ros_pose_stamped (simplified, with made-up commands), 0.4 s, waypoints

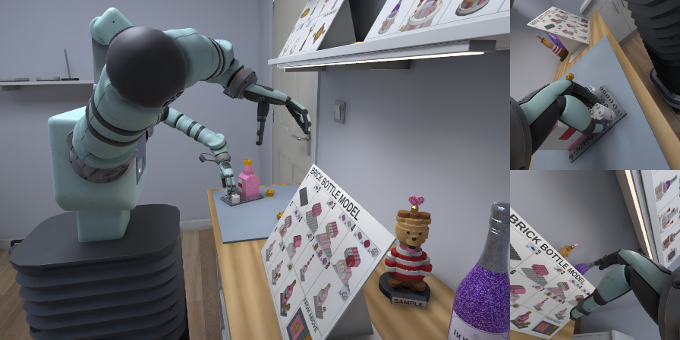R 413 -264 383, 16 -27 -95, 93 -27 24, 81, tips 13 -10 103, 18 89 104, 3 89 105. L 363 349 48, 1 -2 -100, -34 94 -2, 27, tips 12 -18 105, 18 -58 106, 4 -58 105. Base. Camera 228 -883 504, 19 94 -29, 98 -20 -2
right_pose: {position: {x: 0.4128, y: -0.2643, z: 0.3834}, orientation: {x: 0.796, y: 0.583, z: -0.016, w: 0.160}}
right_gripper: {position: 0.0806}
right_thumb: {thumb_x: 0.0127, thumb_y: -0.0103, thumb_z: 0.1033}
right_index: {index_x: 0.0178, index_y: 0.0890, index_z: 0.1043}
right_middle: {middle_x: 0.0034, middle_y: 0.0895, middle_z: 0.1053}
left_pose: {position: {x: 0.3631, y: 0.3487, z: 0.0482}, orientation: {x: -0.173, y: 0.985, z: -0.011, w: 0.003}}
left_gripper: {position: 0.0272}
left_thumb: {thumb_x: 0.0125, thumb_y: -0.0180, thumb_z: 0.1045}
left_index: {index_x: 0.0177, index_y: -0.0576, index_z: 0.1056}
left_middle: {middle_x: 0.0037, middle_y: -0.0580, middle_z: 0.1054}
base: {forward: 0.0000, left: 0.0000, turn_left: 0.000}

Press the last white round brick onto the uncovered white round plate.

right_pose: {position: {x: 0.4128, y: -0.2642, z: 0.3834}, orientation: {x: 0.797, y: 0.583, z: -0.016, w: 0.160}}
right_thumb: {thumb_x: 0.0126, thumb_y: -0.0102, thumb_z: 0.1033}
left_pose: {position: {x: 0.3634, y: 0.3483, z: 0.0486}, orientation: {x: -0.173, y: 0.985, z: -0.011, w: 0.003}}
left_gripper: {position: 0.0246}
left_thumb: {thumb_x: 0.0130, thumb_y: -0.0200, thumb_z: 0.1046}
left_index: {index_x: 0.0177, index_y: -0.0561, index_z: 0.1054}
left_middle: {middle_x: 0.0037, middle_y: -0.0571, middle_z: 0.1054}
